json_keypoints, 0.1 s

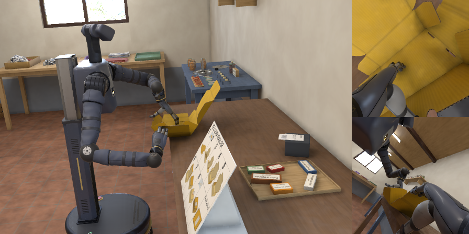R 364 -231 818, 18 88 -43, 8 42 90, 96, tips 15 -12 123, 21 101 126, 5 106 125, -13 107 122, -28 105 102. L 390 71 813, -39 3 -92, -92 6 39, 96, tips 15 36 106, 21 -130 107, 4 -129 109, -13 -131 104, -31 -125 83. Base. Camera 386 -2010 1517, 4 95 -31, 100 -6 -6
{"right": {"points": [341.9, -337.2, 869.6, 359.0, -255.6, 765.6, 368.8, -206.7, 870.3], "thumb": [14.6, -12.2, 123.0], "index": [20.5, 101.2, 125.6], "middle": [4.8, 106.5, 125.1], "ring": [-12.7, 106.7, 121.6], "little": [-28.3, 104.6, 102.1]}, "left": {"points": [436.6, 67.0, 924.0, 336.7, 74.0, 836.0, 443.3, 67.5, 790.9], "thumb": [15.0, 36.4, 105.9], "index": [21.3, -130.1, 106.9], "middle": [3.7, -129.3, 108.6], "ring": [-12.7, -131.2, 104.4], "little": [-30.9, -125.0, 83.1]}, "base": [0.0, 0.0, 0.000]}

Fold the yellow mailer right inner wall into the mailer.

{"right": {"points": [348.7, -325.7, 881.8, 364.8, -243.1, 778.4, 374.5, -194.9, 883.5], "thumb": [14.6, -11.5, 123.0], "index": [20.7, 105.4, 123.9], "middle": [3.8, 108.5, 125.1], "ring": [-12.7, 107.2, 121.9], "little": [-28.2, 104.8, 102.4]}, "left": {"points": [440.8, 67.6, 915.8, 337.5, 74.9, 831.8, 442.3, 68.2, 782.5], "thumb": [15.1, 36.5, 106.2], "index": [21.7, -130.3, 106.9], "middle": [4.8, -137.2, 106.6], "ring": [-12.8, -131.3, 104.1], "little": [-31.1, -125.3, 83.3]}, "base": [0.1, 0.0, 0.000]}
